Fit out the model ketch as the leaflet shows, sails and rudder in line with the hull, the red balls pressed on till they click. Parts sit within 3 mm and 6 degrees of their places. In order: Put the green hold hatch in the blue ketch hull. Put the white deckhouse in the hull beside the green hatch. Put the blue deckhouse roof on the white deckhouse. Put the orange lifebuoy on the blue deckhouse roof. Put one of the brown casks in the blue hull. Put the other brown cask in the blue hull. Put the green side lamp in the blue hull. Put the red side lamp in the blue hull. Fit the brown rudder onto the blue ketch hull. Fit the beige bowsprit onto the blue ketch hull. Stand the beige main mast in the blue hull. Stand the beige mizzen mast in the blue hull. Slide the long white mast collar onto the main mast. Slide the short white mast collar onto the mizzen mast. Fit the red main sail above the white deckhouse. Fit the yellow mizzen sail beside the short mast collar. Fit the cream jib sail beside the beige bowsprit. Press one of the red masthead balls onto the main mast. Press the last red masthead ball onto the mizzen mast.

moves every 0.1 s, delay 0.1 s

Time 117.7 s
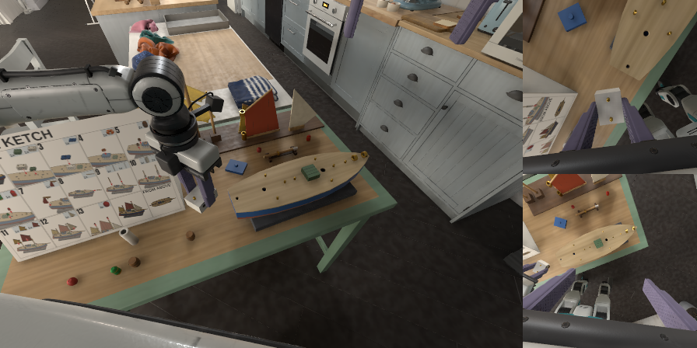C551 R545529334500600499599499484128e583495278 L468607321501600500582499442043e397537303 E509551

L538500516500516499500e536497519
L539499516500516500500
L540498515501516500500
L540499516501516499500
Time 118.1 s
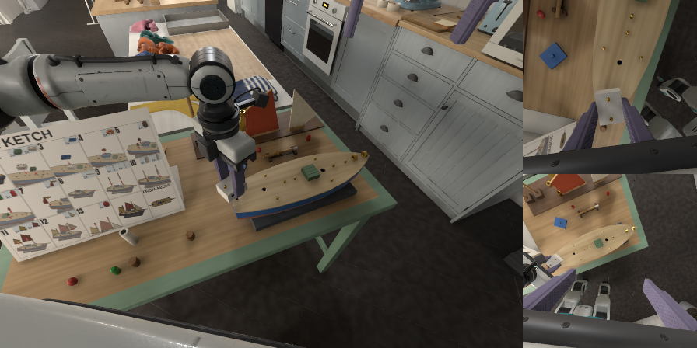C551 R545529334500600499599499484128e583495278 L485607328501600500565499424043e414536311 E509551

L540500517501516499500
L540503516501515499500
L540506515501512499500
L538509514501509499500
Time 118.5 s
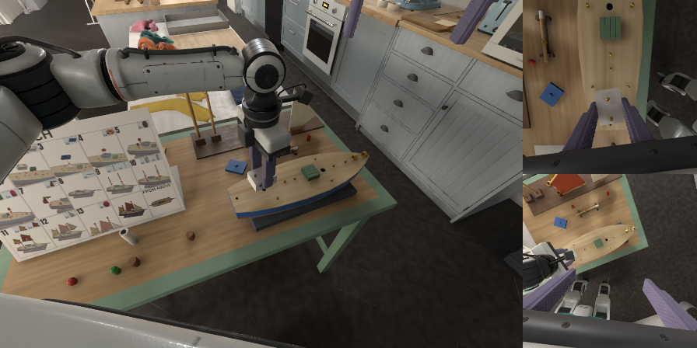C551 R545529334500600499599499484128e583495278 L503607335501600500546499411043e432538314 E509551

L535510513501506500500
L527509510501504500500e530502498
L518506507501503499500
L508503504
